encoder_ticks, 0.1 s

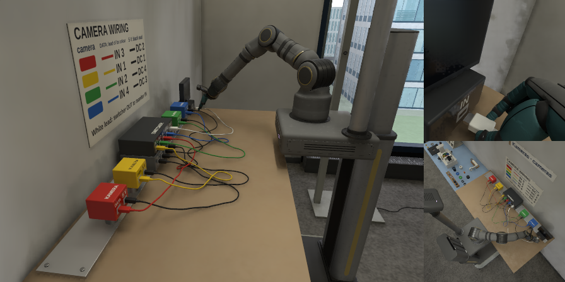R joints 54 60 26 85 57 -29 -23, 544 -368 37, 49 -2 -87, 8 -99 7, 8, tips 13 25 104, 13 52 105, 5 37 52. Torso joints 594. Base. Camera 291 1075 495, 12 -91 -41, -99 -13 1
2663,2734,2342,3020,2702,1713,1790,8,13,25,104,13,52,105,5,37,52,594,0,0,2048

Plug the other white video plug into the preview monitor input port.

2661,2738,2345,3012,2726,1714,1788,0,13,33,102,14,44,103,5,38,52,594,0,0,2048
